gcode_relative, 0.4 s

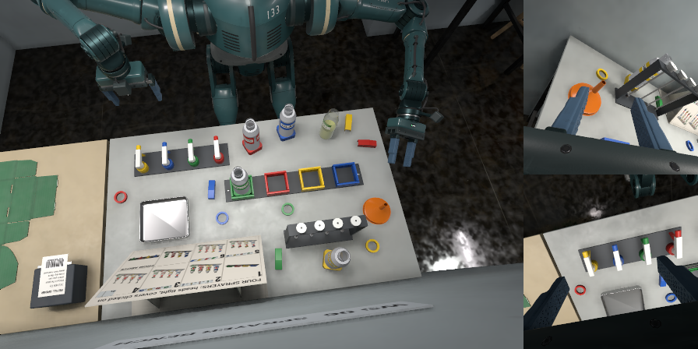R 287 -346 286, 0 0 -100, 0 100 0, 110. L 528 392 164, 88 -29 -37, -11 -89 44, 54. Base. Camera 826 -50 1021, -34 3 -94, 13 99 -1

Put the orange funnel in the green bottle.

T2 G91 G1 X4.9 Y-1.0 Z-4.9 A2.7 B-2.1 C-1.9 S51.6
